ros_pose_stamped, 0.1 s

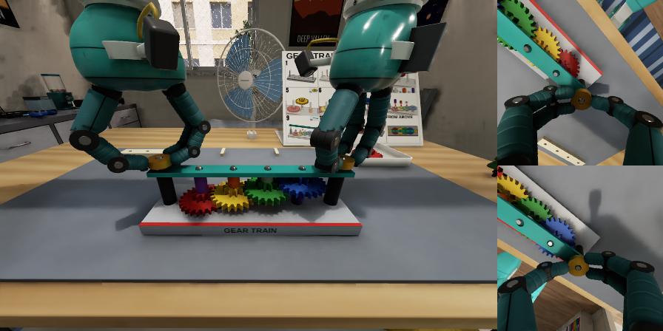R 381 -115 78, -1 0 -100, 66 -75 0, 19, tips 0 -23 130, 12 13 130, -12 14 131. L 381 110 78, 0 0 -100, -66 75 0, 19, tips 0 22 129, 12 -15 131, -12 -13 131. Base. Head 0 26. Camera 192 0 169, 90 0 -44, 0 -100 0
right_pose: {position: {x: 0.3806, y: -0.1155, z: 0.0776}, orientation: {x: -0.936, y: -0.351, z: 0.003, w: 0.000}}
right_gripper: {position: 0.0191}
right_thumb: {thumb_x: 0.0000, thumb_y: -0.0226, thumb_z: 0.1298}
right_index: {index_x: 0.0115, index_y: 0.0129, index_z: 0.1304}
right_middle: {middle_x: -0.0115, middle_y: 0.0142, middle_z: 0.1306}
left_pose: {position: {x: 0.3811, y: 0.1097, z: 0.0781}, orientation: {x: 0.352, y: -0.936, z: -0.001, w: 0.001}}
left_gripper: {position: 0.0193}
left_thumb: {thumb_x: 0.0000, thumb_y: 0.0224, thumb_z: 0.1293}
left_index: {index_x: 0.0115, index_y: -0.0147, index_z: 0.1312}
left_middle: {middle_x: -0.0115, middle_y: -0.0132, middle_z: 0.1307}
base: {forward: 0.0000, left: 0.0000, turn_left: 0.000}
head: {pan: 0.001, tilt: 0.451}

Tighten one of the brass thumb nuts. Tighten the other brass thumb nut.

right_pose: {position: {x: 0.3797, y: -0.1164, z: 0.0787}, orientation: {x: -0.991, y: -0.132, z: -0.002, w: -0.001}}
right_gripper: {position: 0.0042}
right_thumb: {thumb_x: 0.0000, thumb_y: -0.0167, thumb_z: 0.1278}
right_index: {index_x: 0.0115, index_y: 0.0099, index_z: 0.1294}
right_middle: {middle_x: -0.0115, middle_y: 0.0092, middle_z: 0.1286}
left_pose: {position: {x: 0.3791, y: 0.1087, z: 0.0801}, orientation: {x: 0.133, y: -0.991, z: -0.001, w: 0.000}}
left_gripper: {position: 0.0042}
left_thumb: {thumb_x: 0.0000, thumb_y: 0.0174, thumb_z: 0.1273}
left_index: {index_x: 0.0115, index_y: -0.0087, index_z: 0.1282}
left_middle: {middle_x: -0.0115, middle_y: -0.0092, middle_z: 0.1287}
head: {pan: 0.003, tilt: 0.450}
